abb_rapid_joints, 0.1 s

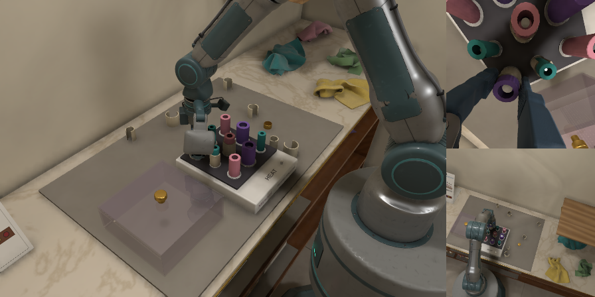R joints 9 29 113 1 37 -36, 524 -78 95, 2 1 -100, -43 90 0, 43. Torso joints 151. Camera 239 601 727, 23 -73 -65, -95 -31 1
MoveAbsJ [9.3,28.7,112.9,1.0,37.3,-35.6], vmax, fine, tool0;
g_MoveTo 42.6;
Set_torso [150.9];

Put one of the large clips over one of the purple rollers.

g_MoveTo 56.7;
